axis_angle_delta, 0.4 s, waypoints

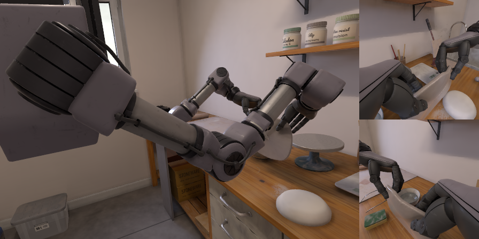R 652 -58 241, -22 54 -81, 89 46 7, 5, tips 15 35 125, 21 55 126, 5 54 126, -11 50 121, -28 48 109. L 652 53 241, -21 -55 -81, -89 45 -7, 6, tips 15 -36 124, 21 -57 126, 5 -55 125, -11 -53 121, -29 -51 109. Base. Camera 60 -562 468, 38 89 -24, 91 -41 -9

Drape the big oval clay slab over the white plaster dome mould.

right position: 0.0 0.0 0.1; rotation: 0.52 -0.54 0.66 0.1; gripper: 0.0; thumb: 0.1 1.4 -0.5; index: -0.1 -0.9 -0.3; middle: 0.0 -0.3 -0.2; ring: 0.0 -0.1 0.0; little: 0.0 0.0 0.0
left position: 0.0 0.1 0.1; gripper: 0.0; thumb: 0.1 -1.2 -0.4; index: -0.1 0.9 -0.3; middle: 0.0 0.2 -0.1; ring: 0.0 0.0 0.0; little: 0.0 0.0 0.0
base: 0.7 -9.3 0.1
